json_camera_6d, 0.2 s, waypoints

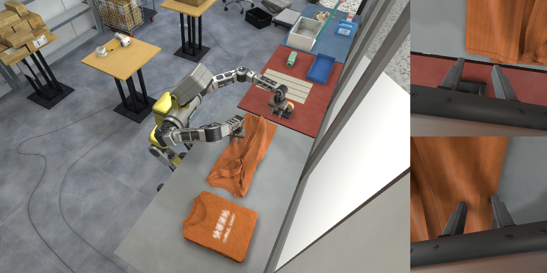R 198 32 1694, -1 61 79, -98 -17 12, 43. L 475 -151 1707, 4 62 78, -81 -43 39, 48. Base. Camera 1391, 1 -60 -80
{"right": {"position": [0.198, 0.032, 1.694], "rotation": [-0.206, 0.775, -0.598, -0.978, -0.169, 0.118], "gripper": 0.043}, "left": {"position": [0.475, -0.151, 1.707], "rotation": [-0.579, 0.651, -0.491, -0.814, -0.434, 0.385], "gripper": 0.048}, "base": [0.000, 0.000, 0.000]}

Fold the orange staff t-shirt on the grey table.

{"right": {"position": [0.197, 0.033, 1.696], "rotation": [-0.207, 0.775, -0.597, -0.978, -0.170, 0.119], "gripper": 0.040}, "left": {"position": [0.475, -0.151, 1.707], "rotation": [-0.581, 0.647, -0.494, -0.814, -0.444, 0.375], "gripper": 0.048}, "base": [0.000, 0.000, 0.000]}
